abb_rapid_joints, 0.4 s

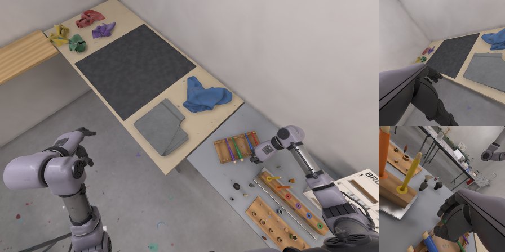R joints -11 40 96 76 -92 -114, 285 -399 863, 10 4 -99, -41 91 -1, 22, tips 15 28 124, 22 65 126, 5 65 125, -11 40 66, -27 37 59. L joints 7 16 135 14 -103 12, 440 311 1122, 0 0 -100, -100 0 0, 96, tips 15 12 123, 26 -105 124, 5 -106 125, -16 -106 122, -40 -102 103. Torso joints 597. Base. Head -14 68. Camera 216 -13 1685, 37 -9 -93, -23 -97 0
T_ROB_R: MoveAbsJ [-11.1,40.1,95.7,75.5,-92.2,-114.2], vmax, fine, tool0;
T_ROB_R: g_MoveTo 22.0;
T_ROB_R: Set_thumb [14.9,28.3,124.2];
T_ROB_R: Set_index [22.1,65.4,125.6];
T_ROB_R: Set_middle [5.0,65.3,125.0];
T_ROB_R: Set_ring [-11.3,39.8,65.9];
T_ROB_R: Set_little [-27.0,37.2,59.4];
T_ROB_L: MoveAbsJ [6.6,16.4,134.8,14.4,-102.9,11.7], vmax, fine, tool0;
T_ROB_L: g_MoveTo 96.0;
T_ROB_L: Set_thumb [15.0,12.0,123.1];
T_ROB_L: Set_index [25.9,-105.4,124.4];
T_ROB_L: Set_middle [5.0,-106.2,125.3];
T_ROB_L: Set_ring [-16.1,-106.3,121.7];
T_ROB_L: Set_little [-39.7,-102.0,103.2];
Set_torso [596.6];
Set_base [0.0,0.0,0.0];
Set_head [-13.5,67.7];

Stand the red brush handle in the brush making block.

T_ROB_R: MoveAbsJ [2.0,40.0,73.1,82.5,-92.3,-113.7], vmax, fine, tool0;
T_ROB_R: g_MoveTo 21.9;
T_ROB_R: Set_thumb [15.5,28.5,124.1];
T_ROB_R: Set_index [21.7,66.1,125.6];
T_ROB_R: Set_middle [5.0,65.1,125.0];
T_ROB_R: Set_ring [-11.2,39.7,65.8];
T_ROB_R: Set_little [-27.2,37.2,59.5];
T_ROB_L: MoveAbsJ [6.5,16.4,134.9,14.5,-102.9,11.8], vmax, fine, tool0;
